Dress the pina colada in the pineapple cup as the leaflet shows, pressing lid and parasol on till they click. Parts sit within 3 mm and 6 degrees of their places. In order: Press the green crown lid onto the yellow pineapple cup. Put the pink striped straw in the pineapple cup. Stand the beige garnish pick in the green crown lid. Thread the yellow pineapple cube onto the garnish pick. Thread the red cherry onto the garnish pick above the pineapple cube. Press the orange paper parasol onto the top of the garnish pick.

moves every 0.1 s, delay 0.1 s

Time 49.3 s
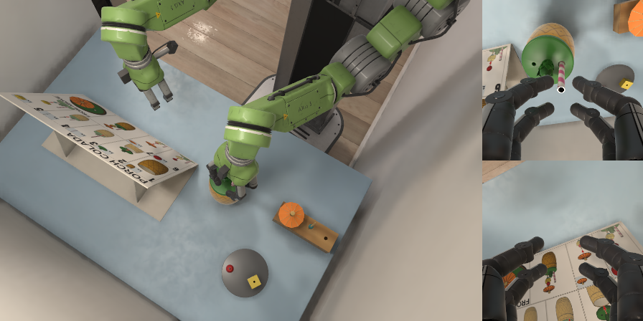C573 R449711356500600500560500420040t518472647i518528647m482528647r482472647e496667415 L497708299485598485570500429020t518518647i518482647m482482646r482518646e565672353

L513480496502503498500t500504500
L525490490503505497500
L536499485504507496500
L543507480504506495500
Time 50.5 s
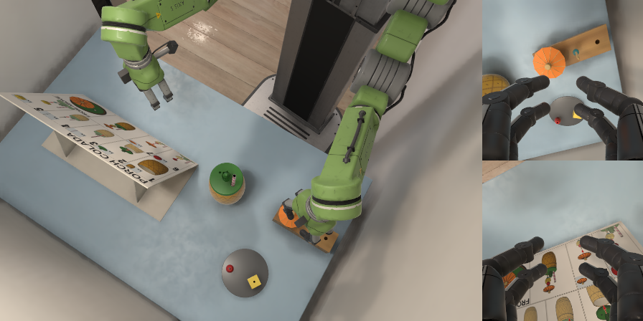C573 R449711356500600500560499420040t518472647i518528647m482528647r482472647e496668415 L541717277496600498558501419030t518523647i518477647m482477646r482523646e575673346

L511521496
L503513500
hold
L500499501
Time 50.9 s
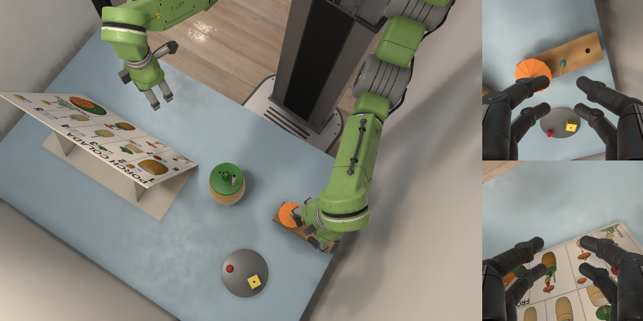C573 R449711356500600500560500420040t518472647i518528647m482528647r482472647e496668415 L546724275497600498557500418030t518523647i518477647m482477646r482523646e577677346

hold
L500500501t500497500i500503500m500502500r500498500
L500507501t500495500i500505500m500504500r500495500
L501513501t500495500i500505500
L501517501i500504500m500504500r500496500
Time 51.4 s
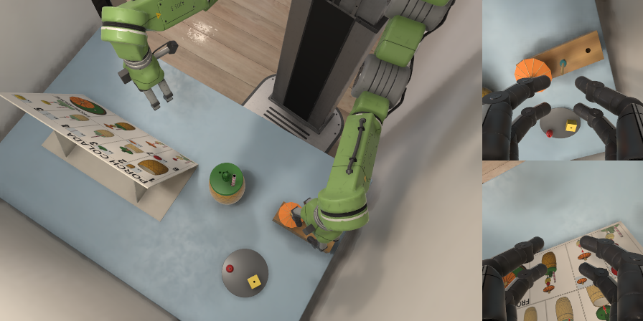C573 R449711356500600500560500420040t518472647i518528647m482528647r482472647e496668415 L546726275497600498557500418025t518520647i518479647m482479646r482521646e577677347

L500518502t500498499i500503499r500498499
L501517502t500499500i500501500m500501500r500499500
L501513502t500498499i500503499m500501499r500498499
L501507501t500499500m500501500r500498500
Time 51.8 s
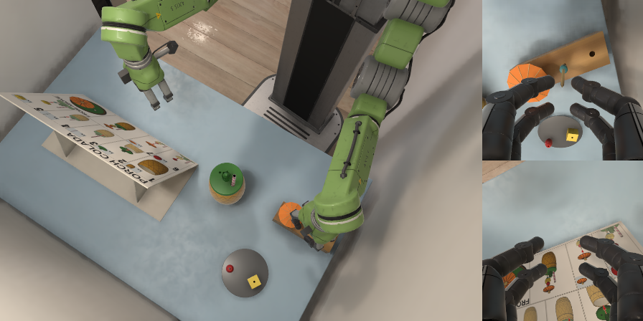C573 R449711356500600500560500420040t518472647i518528647m482528647r482472647e496668415 L546733275497600498557500418018t518517646i518483646m482482646r482517646e577680347

Lt500501500i500500501r500500501
Lt500501501i500498501m500500501
L500499501t500499501i500501501m500501501r500499501
Lt500496500i500505500m500504500r500495500
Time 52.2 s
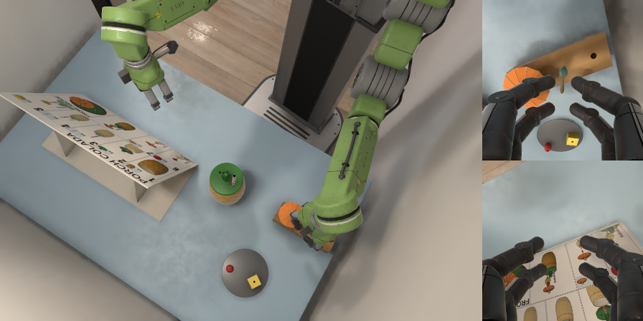C573 R449711356500600500560500420040t518472647i518528647m482528647r482472647e496668415 L546735275497600498557500418017t518517646i518484647m482483646r482517647e577681348

Lt500495500m500505500r500494500
Lt500495500i500506500m500505500r500494500
Lt500495500i500506500m500505500r500494500
Lt500495500i500506500m500505500r500494500
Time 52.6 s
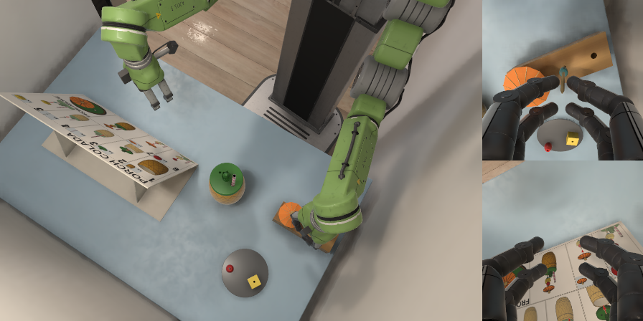C573 R449711356500600500560500420040t518472647i518528647m482528647r482472647e496668415 L546735275497600498557500418006t518511647i518489647m482488647r482511647e577681348

Lt500495500i500506500m500505500r500494500
Lt500500499i500501500m500505500
Lt500498499i500505498m500502499r500497498
Lr500497498
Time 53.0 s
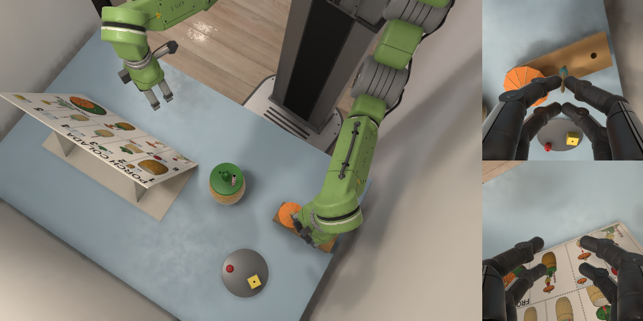C573 R449711356500600500560500420040t518472647i518528647m482528647r482472647e496668415 L546735275497600498557500418002t518509647i518492648m482492647r482506648e577681348

Lt500496499m500502498
Lr500497499
L501497501
L501487501
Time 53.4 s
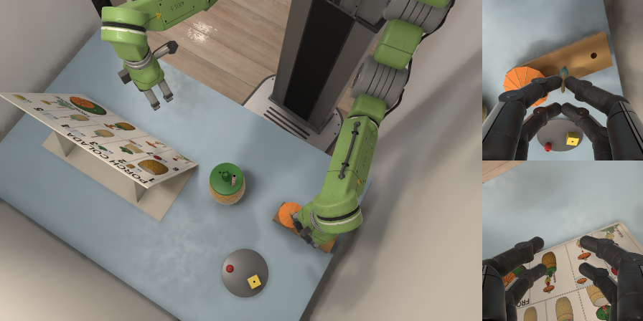C573 R449711356500600500560500420040t518472647i518528647m482528647r482472647e496668415 L546735275497600498557500418000t518509647i518492647m482492646r482506647e577681348

L500477501
L500474501
L500477501
L501486501
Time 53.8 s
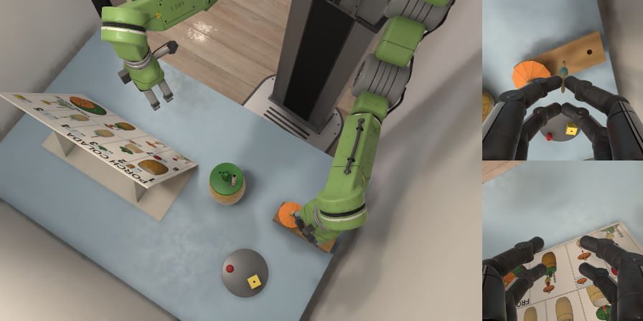C573 R449711356500600500560500420040t518472647i518528647m482528647r482472647e496668415 L546726275497600497557500418000t518509647i518492647m482492646r482505647e577678347

hold
hold
hold
L493491494t500496498i500506497m500504498r500495498
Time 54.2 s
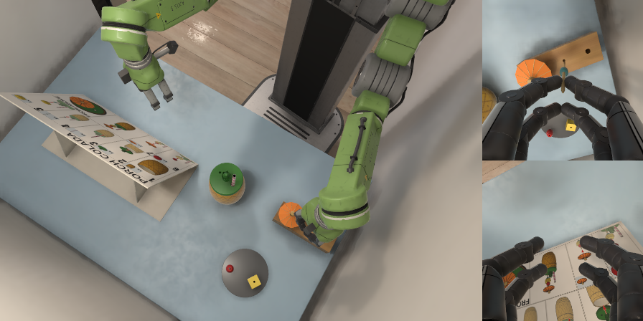C573 R449711356500600500560500420040t518472647i518528647m482528647r482472647e496668415 L546724275497600498557500418000t518509647i518492647m482492646r482505647e577677347

L485482488t500495498i500508497m500506498r500494497
L475473486
L468469489t500495498
Re500499499 L462467495499500501500e480483482
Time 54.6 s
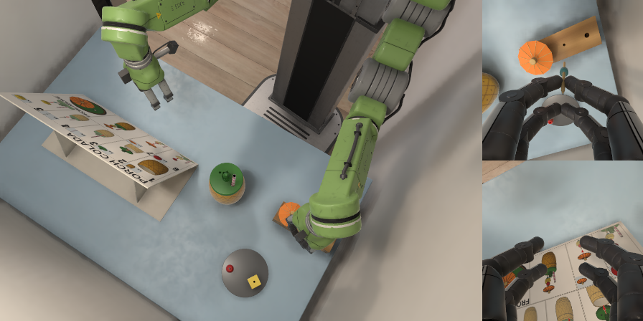C573 R449711356500600500560500420040t518472647i518528647m482528647r482472647e496668415 L538716271497600498557500418000t518509647i518493647m482492646r482505646e573673341

L459468503499500502500
L458470511499500502500
L458471517499500502500
L458473521499500502500
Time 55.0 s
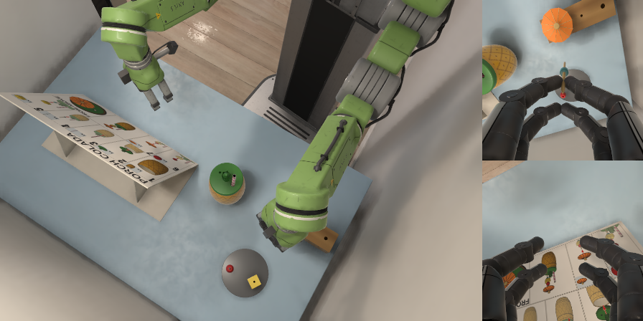C573 R449711356500600500560500420040t518472647i518528647m482528647r482472647e496667415 L521703272496600497557500418000t518509647i518493647m482493646r482505646e565665336

L458476523499500502500
L460479526
L460480529
L462483533
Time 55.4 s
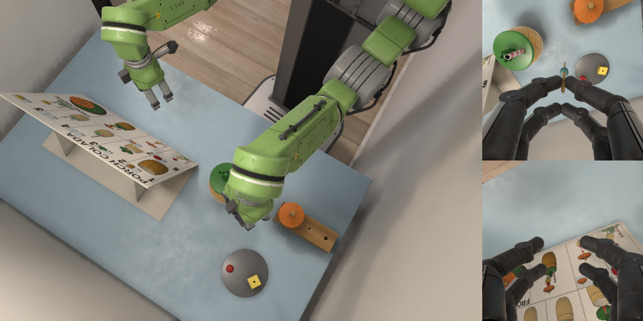C573 R449711356500600500560500420040t518472647i518528647m482528647r482472647e496667415 L503694282494600495557499418000t518509647i518493647m482493646r482505646e558658338

L466486537
L473492541501500499500
L480499542502500498500
L488508534503501498500
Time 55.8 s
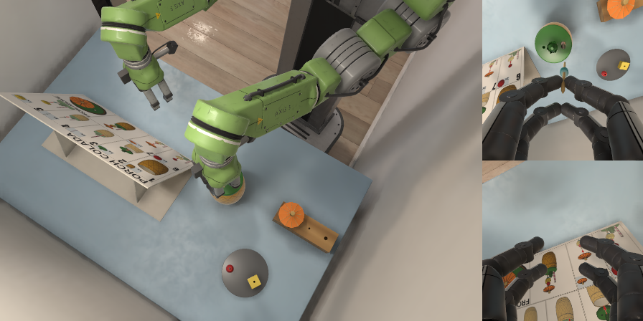C573 R449711356500600500560500420040t518472647i518528647m482528647r482472647e496667415 L489689298495600495558499418000t518509647i518493647m482493646r482505646e552653343

L495515523
L499519511501500499500
L500518504501500500500
L501514500
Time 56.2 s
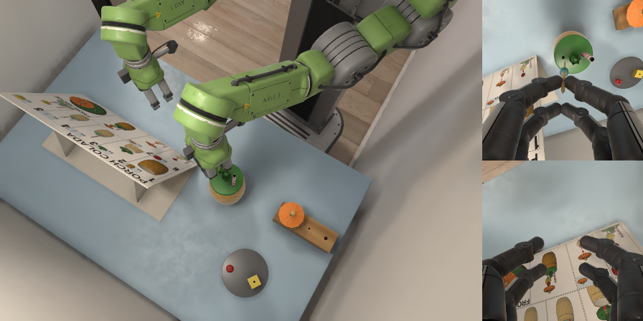C573 R449711356500600500560499420040t518472647i518528647m482528647r482472647e496667415 L487696306498600497557499418000t518509647i518493647m482493646r482505646e551655347

L501509500
L501507501
L501506501
L502504501
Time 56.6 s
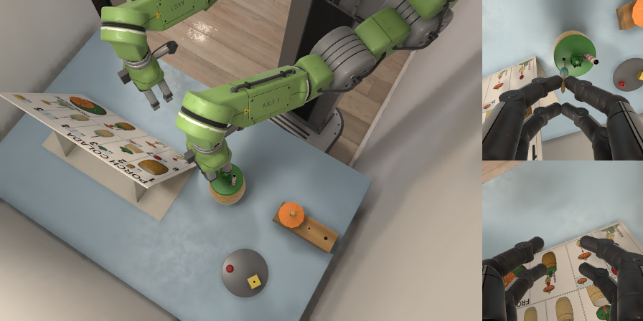C573 R449711356500600500560499420040t518472647i518528647m482528647r482472647e496667415 L486700306497600498557500418000t518509647i518493647m482493646r482505646e551657347

hold
hold
hold
L501500502
L501502503
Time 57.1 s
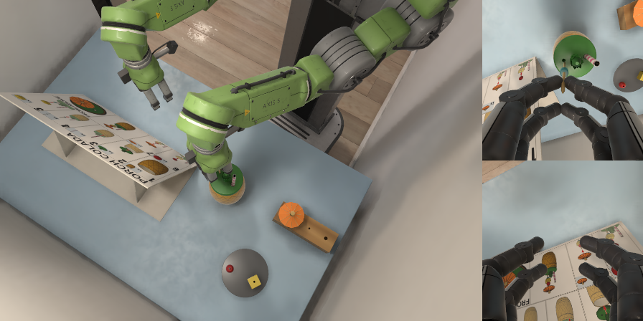C573 R449711356500600500560499420040t518472647i518528647m482528647r482472647e496667415 L487701306497600498557500418000t518509647i518493647m482493646r482505646e552658347

L501502503
L501502501
L501502500
L502502500
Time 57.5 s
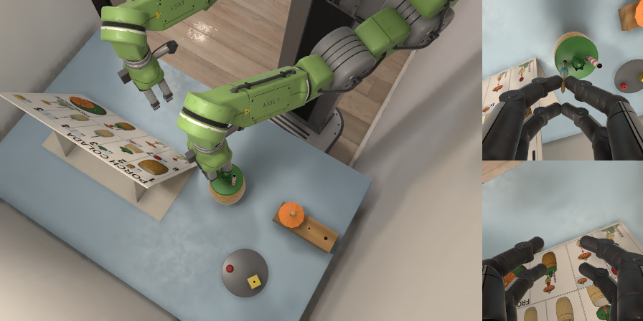C573 R449711356500600500560499420040t518472647i518528647m482528647r482472647e496667415 L487702307497600498557500418000t518509647i518493647m482493646r482505646e552659347

L502502501
L501502501
hold
hold
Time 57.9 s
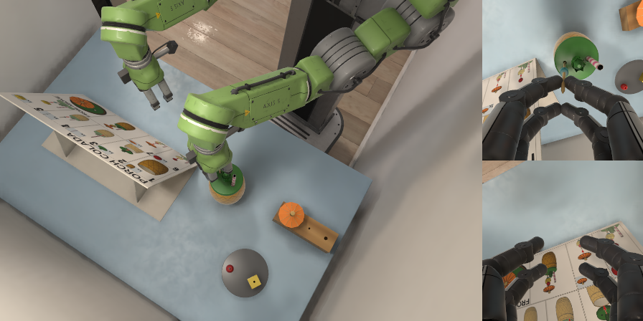C573 R449711356500600500560499420040t518472647i518528647m482528647r482472647e496667415 L487703307497600498557500418000t518509647i518493647m482493646r482505646e552660348

hold
L502501500
L502503499
L502504499
L501504499
L501504500
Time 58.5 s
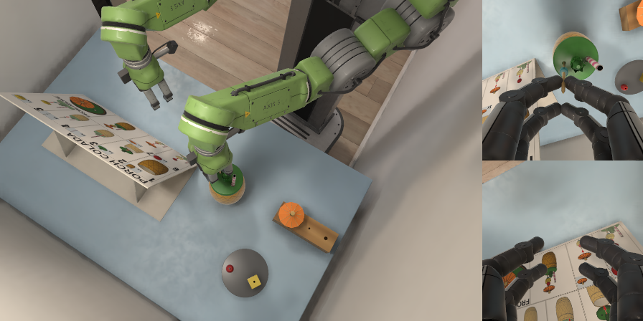C573 R449711356500600500560499420040t518472647i518528647m482528647r482472647e496667415 L487704307497600498557500418000t518509647i518493647m482493646r482505646e552660347

L501504501t500496498i500506497m500504498r500496498
Lt500499499i500502499m500501499r500499499
Lt500501500i500499500m500499500r500501500
Lt500501500i500499500m500499500r500501500
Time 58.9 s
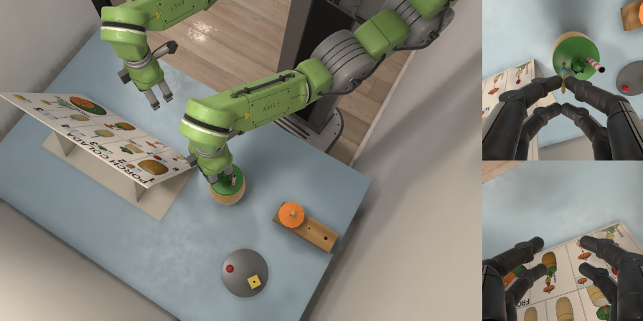C573 R449711356500600500560499420040t518472647i518528647m482528647r482472647e496667415 L487706307497600498557500418000t518509647i518492647m482492646r482505646e552661347

Lt500502500i500498500m500498500r500502500
Lt500503500i500497500m500497500r500502500
Lt500505500i500493500m500494500r500507500
Lt500505500i500493499m500494500r500508500
Lr500507500
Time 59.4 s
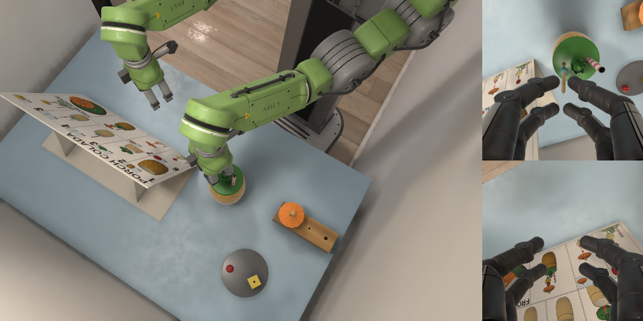C573 R449711356500600500560499420040t518472647i518528647m482528647r482472647e496667415 L487706307497600498557500418010t518514647i518487647m482488646r482510646e552661348

hold
Li500499500
hold
hold
L501488500
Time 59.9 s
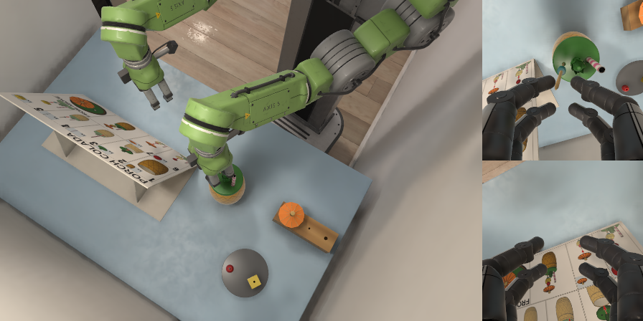C573 R449711356500600500560499420040t518472647i518528647m482528647r482472647e496667415 L487706307497600498557500418017t518516647i518484646m482484646r482515646e552661348

L502476499t500503500i500497500m500497500r500503500
L502471497499500500500t500508500i500492500m500491500r500509500
L502475492499501501500t500513500i500487500m500486500r500514500
L503483480498503503500t500512500i500488500m500487501r500513500
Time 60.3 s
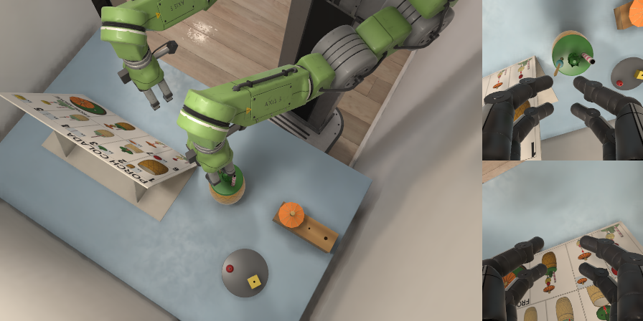C573 R449711356500600500560499420040t518472647i518528647m482528647r482472647e496667415 L487697305497600497557500418026t518521647i518479647m482480646r482520646e552657347

L505493467497504505500
L508504459496504506500
L511514456496503507500m500499500
L514522457496503507500
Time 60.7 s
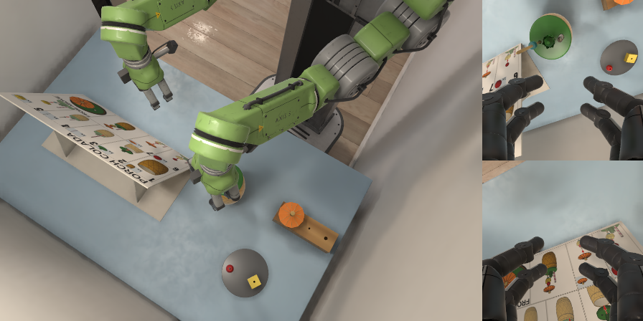C573 R449711356500600500560499420040t518472647i518528647m482528647r482472647e496667415 L489696291490599494552500415046t518531647i518469647m482469647r482531646e552657342

L515527460495503506500
L516530463495502506500
L516531464496502506500
L516532465496502506500
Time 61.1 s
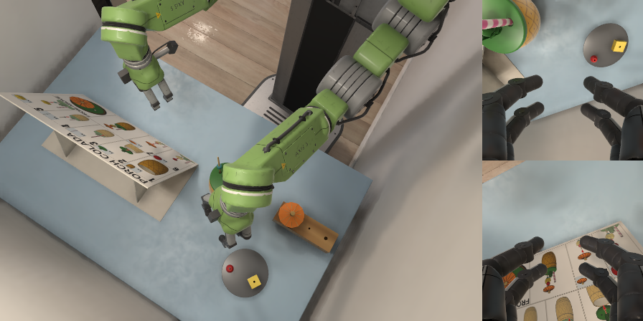C573 R449711356500600500560499420040t518472647i518528647m482528647r482472647e496667415 L495707274481598490549500413046t518531647i518469647m482469647r482531646e556665336

L517534465496501505500
L518535465496501505500
L518535466497501505500
L518535467497501505500
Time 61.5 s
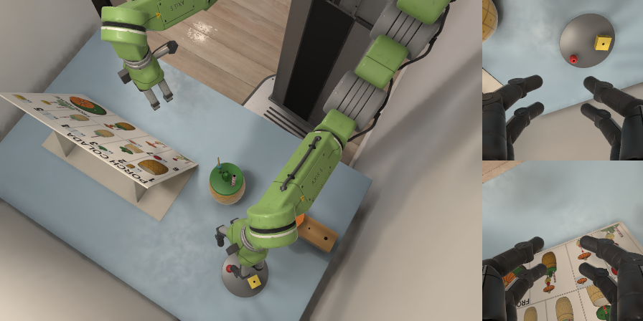C573 R449711356500600500560499420040t518472647i518528647m482528647r482472647e496667415 L501721259474596487547500412046t518531647i518469647m482469647r482531646e560670331

L518534467496501504500
L517534470497501504500
L515534475497501503500
L510530485498501502500
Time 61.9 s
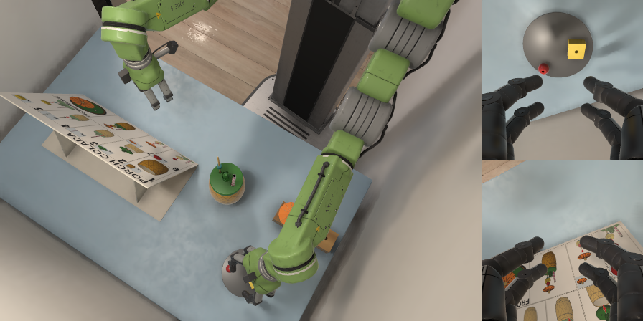C573 R449711356500600500560499420040t518472647i518528647m482528647r482472647e496667415 L508736245468594485545501411046t518531647i518469647m482469647r482531646e563672324

L505523494
L502512499
hold
L500500502
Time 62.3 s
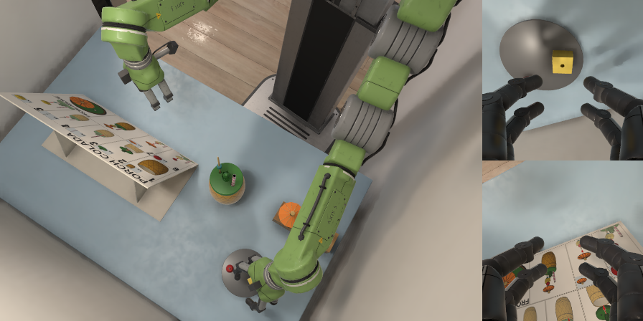C573 R449711356500600500560500420040t518472647i518528647m482528647r482472647e496667415 L510744241467593484544500410046t518531647i518469647m482469647r482531646e563672321

hold
L500501501t500497500i500503500m500503500r500497500
L500510501t500497499m500504499
L500519501t500494498i500509498m500509498r500492498
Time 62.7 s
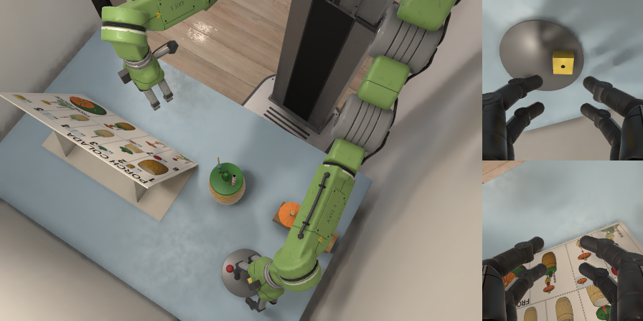C573 R449711356500600500560500420040t518472647i518528647m482528647r482472647e496667415 L510745242467593484545500410044t518530647i518470647m482470647r482530646e563673321

L500523502t500499500i500501500m500501500r500499500
L501520502t500497500i500504499m500504499r500496499
L501512502t500500501i500498501m500498501r500501501
L501503501499499501500
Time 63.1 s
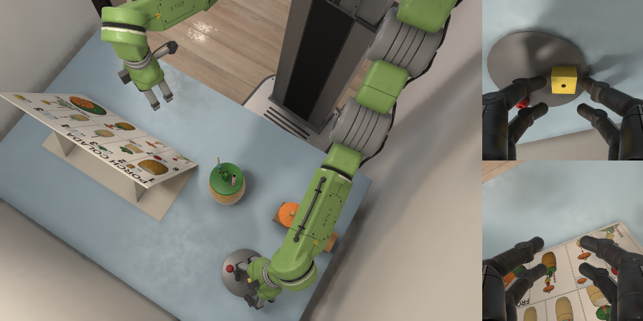C573 R449711356500600500560500420040t518472647i518528647m482528647r482472647e496667415 L510754242467593484544500410036t518526646i518475646m482475646r482526646e562673319

Lt500501501
Lt500498500i500501500m500502500r500498500
Lt500496500i500504501m500505500r500495500
Lt500495500
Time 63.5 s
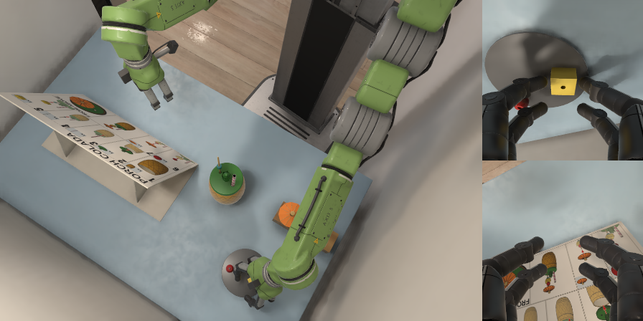C573 R449711356500600500560500420040t518472647i518528647m482528647r482472647e496667415 L510754242466593483545500411035t518526647i518475646m482475647r482526646e562673319

Lt500495500m500505500r500496500
Lt500496500i500505500m500504500r500496500
Lt500499499i500503499r500498499
L501499501t500495499i500509498m500507498r500493498
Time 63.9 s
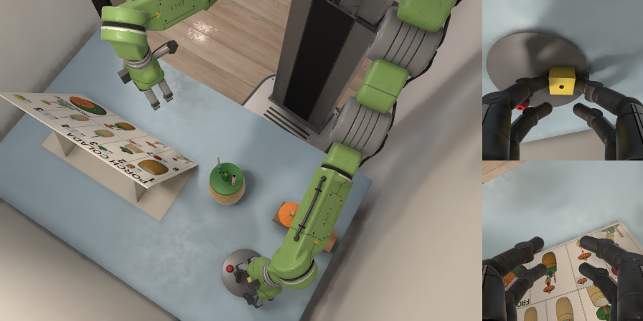C573 R449711356500600500560499420040t518472647i518528647m482528647r482472647e496667415 L509754242466593483545500411026t518520646i518478647m482480647r482521646e562673319

L501490501t500493498i500512497m500510497r500490497
L500479500t500494499i500509498m500507498r500493499
L500475501t500496499i500505499m500501500r500499500
L500478502r500501501
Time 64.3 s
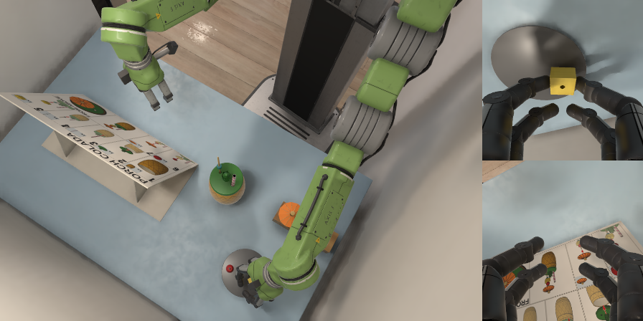C573 R449711356500600500560500420040t518472647i518528647m482528647r482472647e496667415 L510749242466593483545500411023t518519646i518480646m482489644r482513644e563673320

L501487502t500495498i500506498m500499500r500501500
L500494501t500496498i500505498m500499500r500501500
Lt500497499i500504499m500498501r500502501
L500499500
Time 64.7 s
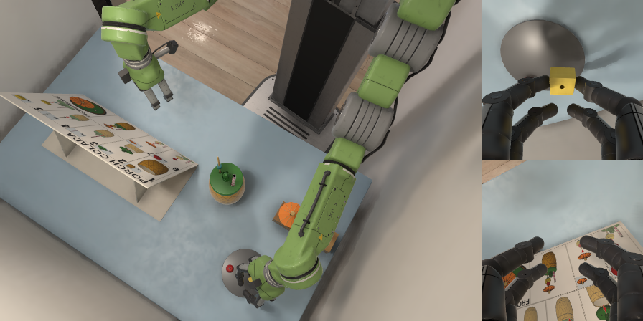C573 R449711356500600500560500420040t518472647i518528647m482528647r482472647e496667415 L510744242467593483545500411023t518519646i518479646m482487645r482514645e564673322

Lm500499500
hold
L499495506500503500500
L496487513500507500500
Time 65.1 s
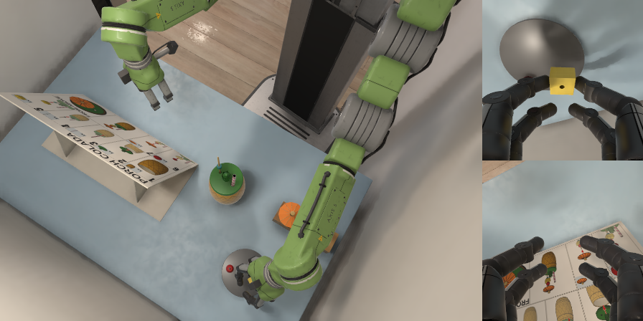C573 R449711356500600500560500420040t518472647i518528647m482528647r482472647e496667415 L510744242466593483545500411024t518519646i518479647m482486645r482515646e564673321

L493479521500512500500
L491473528500515500500
L489469532500517500500t500496499i500506498m500501500r500499499
L488467535500519500500i500507498m500502500r500498499
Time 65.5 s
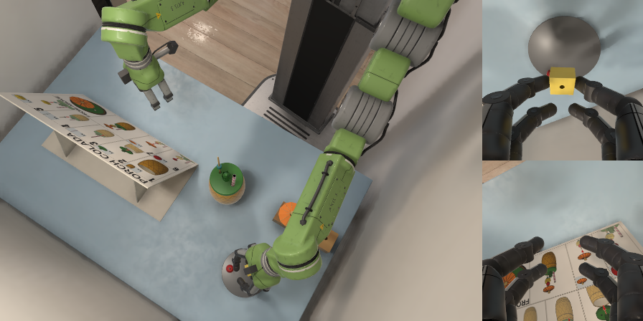C573 R449711356500600500560500420040t518472647i518528647m482528647r482472647e496667415 L506735251464593489529500404024t518519646i518479647m482486645r482515646e564674326

L488466536501519500500t500495498i500508497m500503499r500497498
L488466536501519500500t500494498i500509497m500503499r500497499
L487465536501519500500t500493498i500510497m500503499r500496499
L487465537501519500500
